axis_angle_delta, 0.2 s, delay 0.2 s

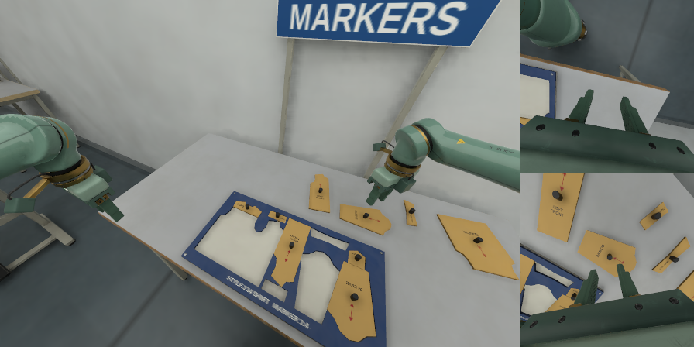R 508 -351 107, 0 0 -100, 38 -93 0, 34. L 423 381 157, 0 0 -100, 44 90 0, 49. Base. Camera 171 1 524, 73 1 -68, 1 -100 0

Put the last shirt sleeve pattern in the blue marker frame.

right position: -0.1 -0.5 -1.2; rotation: 0.00 -0.03 -1.00 8.2; gripper: 3.6
left position: 0.0 0.0 0.0
base: 0.0 0.0 0.0
